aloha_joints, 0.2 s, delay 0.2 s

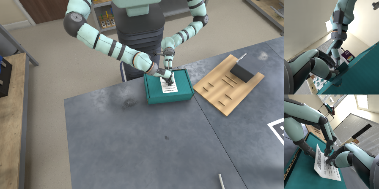R joints 85 37 -96 87 34 -12 61, 552 45 844, 18 30 -94, 48 81 34, 0, tips 11 43 102, 18 38 104, 2 43 105. L joints 27 32 -57 108 -51 -58 113, 504 50 858, 82 -25 -51, -50 10 -86, 16, tips 13 -24 104, 17 -53 105, 3 -53 105. Torso joints 227. Base. Camera 928 -170 1483, -47 9 -88, 22 97 -2
[0.470, 0.557, -0.988, 1.883, -0.883, -1.014, 1.979, 0.20, 0.013, -0.024, 0.104, 0.017, -0.053, 0.105, 0.003, -0.053, 0.105, 1.488, 0.653, -1.679, 1.512, 0.601, -0.203, 1.063, 0.00, 0.011, 0.043, 0.102, 0.018, 0.038, 0.104, 0.002, 0.043, 0.105, 0.227, 0.000, 0.000, 0.000]

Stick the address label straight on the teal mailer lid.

[0.472, 0.557, -0.987, 1.881, -0.880, -1.013, 1.979, 0.20, 0.013, -0.024, 0.105, 0.017, -0.053, 0.105, 0.003, -0.053, 0.105, 1.490, 0.641, -1.696, 1.491, 0.607, -0.184, 1.059, 0.00, 0.015, 0.056, 0.095, 0.016, 0.029, 0.100, 0.004, 0.036, 0.102, 0.227, 0.000, 0.000, -0.001]
